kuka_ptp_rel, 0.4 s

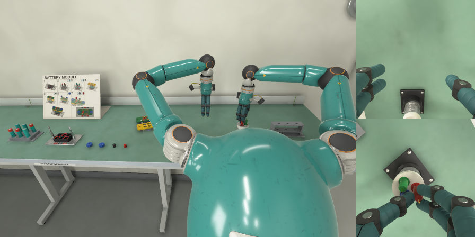R joints 132 50 -84 99 -67 86 108, 460 -29 130, -3 3 -100, -85 52 4, 1, tips 0 -10 145, 12 10 146, -12 8 147. L joints 130 70 -78 105 -67 96 66, 469 159 177, 0 0 -100, 100 1 0, 85, tips 0 52 146, 12 -50 146, -12 -50 146. Torso joints 390. Camera -411 143 645, 84 16 -51, 15 -99 -5

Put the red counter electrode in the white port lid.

R: GRIP(4.3)
R: SET_thumb({thumb_x 0.0, thumb_y -5.2, thumb_z 2.2})
R: SET_index({index_x 0.0, index_y 8.7, index_z 1.9})
R: SET_middle({middle_x 0.0, middle_y 8.4, middle_z 1.9})
L: GRIP(85.3)
